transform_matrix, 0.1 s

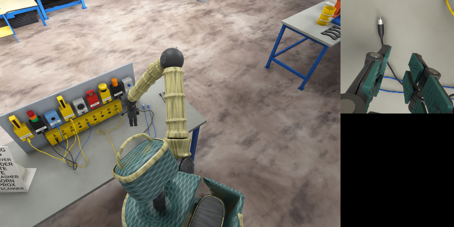R 561 -566 142, 2 1 -100, 53 -85 0, 30. Base. Camera -99 238 1433, 27 -59 -76, -90 -43 1
matrix: 0.851 0.526 0.016 0.561 0.526 -0.851 0.010 -0.566 0.019 0.000 -1.000 0.142; gripper: 0.030
base: 0.000 0.000 0.000

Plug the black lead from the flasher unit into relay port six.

matrix: 0.729 0.685 0.010 0.550 0.685 -0.729 0.006 -0.540 0.011 0.002 -1.000 0.108
